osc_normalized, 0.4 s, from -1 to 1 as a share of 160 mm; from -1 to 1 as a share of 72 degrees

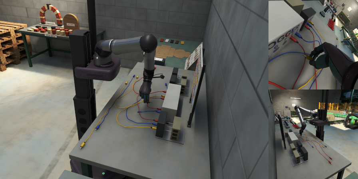R 376 -25 67, 0 0 -100, -10 -100 0, 7, tips 14 35 125, 24 58 126, 6 56 125, -10 42 56, -22 42 51. Base. Camera 400 -1215 855, -9 86 -51, 99 13 5

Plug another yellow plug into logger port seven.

[0.244, -0.046, -0.069, 0.000, 0.001, -0.077, 1.00, 0.000, 0.000, 0.000, 0.000, 0.000, 0.000, 0.000, 0.000, 0.000, 0.000, 0.000, 0.000, 0.000, 0.000, 0.000, 0.000, 0.000, 0.000]
